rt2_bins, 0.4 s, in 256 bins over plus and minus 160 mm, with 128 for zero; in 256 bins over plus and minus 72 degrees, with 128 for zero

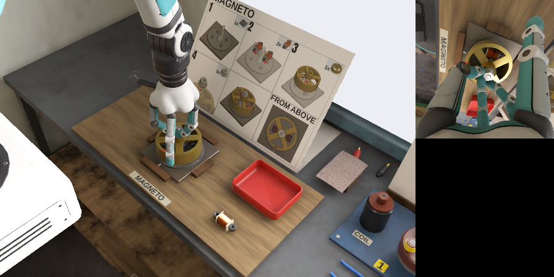R 512 114 92, -1 0 -100, 83 -56 -1, 12, tips 0 -13 144, 100 -33 140, -4 20 145, -9 0 141, -89 -29 145. Camera 41 -461 817, 49 50 -71, 70 -71 -1

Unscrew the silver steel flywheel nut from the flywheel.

0 129 128 128 128 128 171 255 128 128 128 128 128 128 128 128 128 127 130 130 128 128 128
